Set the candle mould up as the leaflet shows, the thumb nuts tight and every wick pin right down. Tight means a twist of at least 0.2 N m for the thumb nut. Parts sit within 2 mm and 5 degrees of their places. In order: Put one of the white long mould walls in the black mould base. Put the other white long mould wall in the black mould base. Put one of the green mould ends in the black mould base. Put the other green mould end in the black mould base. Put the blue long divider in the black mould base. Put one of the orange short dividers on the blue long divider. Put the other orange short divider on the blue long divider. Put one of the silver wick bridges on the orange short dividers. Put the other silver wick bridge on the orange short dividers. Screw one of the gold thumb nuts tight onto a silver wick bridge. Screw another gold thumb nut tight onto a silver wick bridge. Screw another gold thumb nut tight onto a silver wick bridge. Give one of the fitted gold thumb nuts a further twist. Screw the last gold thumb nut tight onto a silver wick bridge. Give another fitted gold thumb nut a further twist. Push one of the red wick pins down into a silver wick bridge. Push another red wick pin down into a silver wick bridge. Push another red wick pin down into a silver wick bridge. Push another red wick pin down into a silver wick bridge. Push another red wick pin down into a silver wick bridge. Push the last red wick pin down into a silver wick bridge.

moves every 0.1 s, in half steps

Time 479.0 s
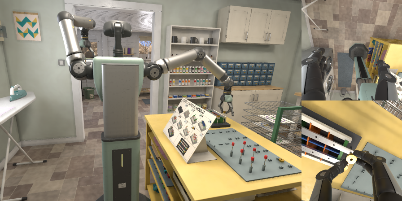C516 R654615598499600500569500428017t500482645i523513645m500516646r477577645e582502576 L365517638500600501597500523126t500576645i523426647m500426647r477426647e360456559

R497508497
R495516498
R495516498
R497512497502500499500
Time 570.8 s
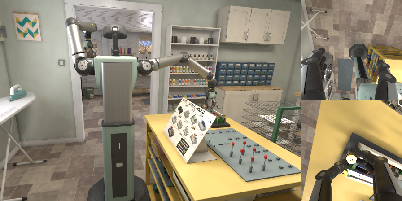C516 R641621653500600498568499427019t500481645i523516645m500518646r477599632e570511643 L353518692500600501597500523126t500576645i523426647m500426647r477426647e349456616

R497496499500548500500t500510497i500495499m500493498r500493506
R498496501500590500500t500510497i500495499m500492498r500494505
R499496503499608498500r500493504
R501498504497614499500
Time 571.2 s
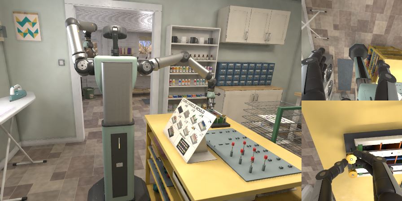C516 R640621654499600498511498401018t500482645i523513645m500517646r477590639e570510640 L353517692500600501597500523126t500576645i523426647m500426647r477426647e349456616

R501498504497612499500
R503498503499614498500
R503498503499612498500
R505498502497614499500
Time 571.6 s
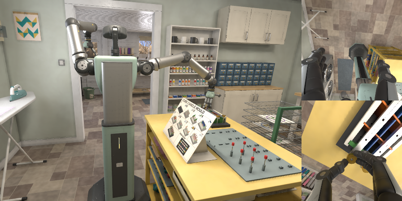C516 R641621656497600498434497425017t500482645i523513645m500517646r477584643e572510636 L353517692500600501597500523126t500576645i523426647m500426647r477426647e349456616

R506498500497614499500
R506498500499612498500
R506498498499612498500
R506498498497612499500
